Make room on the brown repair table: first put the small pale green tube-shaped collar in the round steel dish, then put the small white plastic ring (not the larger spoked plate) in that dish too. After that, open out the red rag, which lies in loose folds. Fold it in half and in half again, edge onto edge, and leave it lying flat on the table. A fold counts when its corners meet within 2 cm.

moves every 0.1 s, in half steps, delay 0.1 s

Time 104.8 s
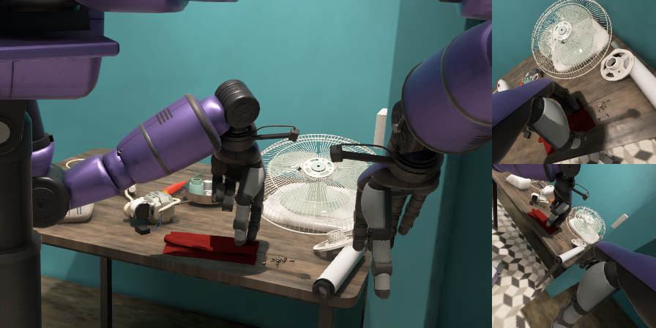C516 R567624530500600500502500600168t526481716i537682718m507683719r478684713l451681680e570491390 L509649620494596474485474405070t526466717i541370720m511370719r483430616l463432604e396616582

L496520500
L495512491
L495504485
L494498479
L492494475
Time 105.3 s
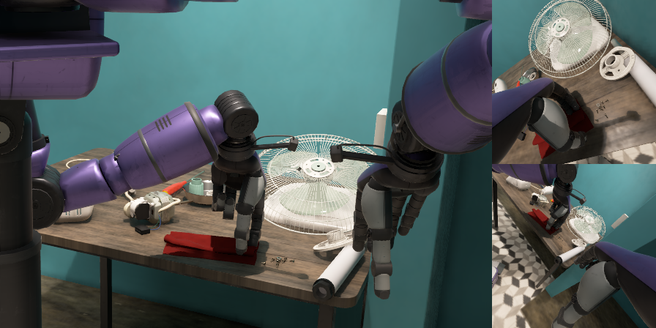C516 R567624530500600500502500600168t526481716i537682718m507683719r478684713l451681680e570491390 L509654620496597475485475404070t526466717i541370720m511370719r483430616l463432604e393617580

L490490475
L490488475
L489490473
L485494470e512498499
L483496470
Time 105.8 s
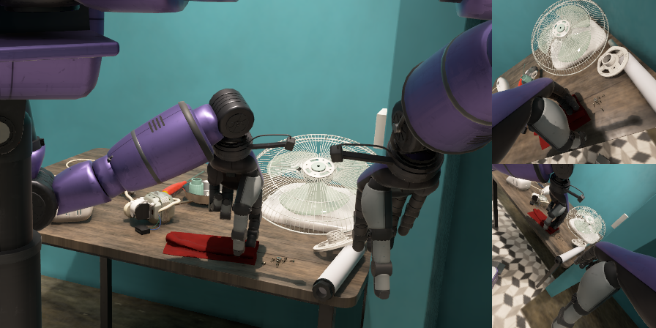C516 R567624530500600500502500600168t526481716i537682718m507683719r478684713l451681680e570491390 L507651613497597476485476404070t526466717i541370720m511370719r483430616l463432604e390617576

L485498470
L485502470
L484506474
L488504481
L491502487
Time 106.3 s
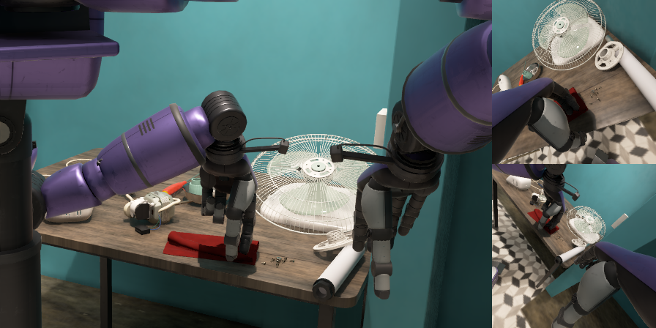C516 R567624530500600500502500600168t526481716i537682718m507683719r478684713l451681680e570491390 L503652605497597476485476404070t526466717i541370720m511370719r483430616l463432604e386618573

hold
hold
hold
L498490498
L494482497
